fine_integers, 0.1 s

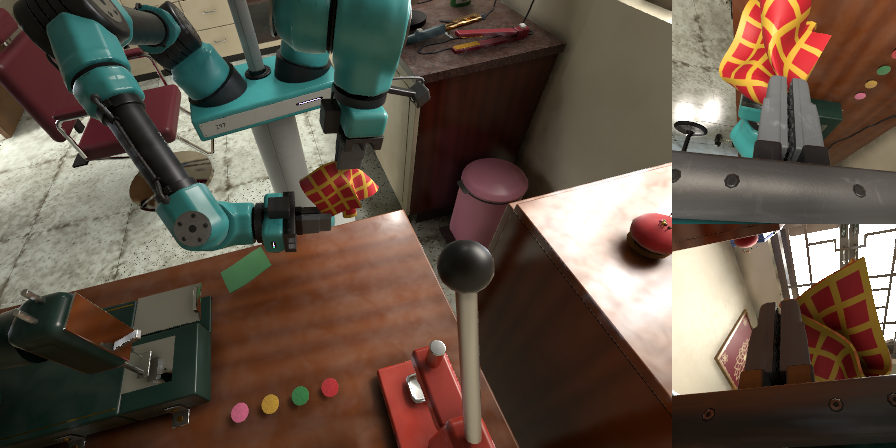R 741 6 149, 23 96 -14, -97 24 2, 2. L 730 65 258, -2 -22 -98, 100 -9 -1, 2. Camera 1113 -47 599, -62 12 -78, 32 94 -11
74067,606,14922,-11097,14330,9878,185,73019,6450,25798,22012,20209,-2477,206

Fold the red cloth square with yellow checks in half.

73986,471,16366,-12103,15294,9363,0,73029,7571,26394,21469,19717,-3384,0
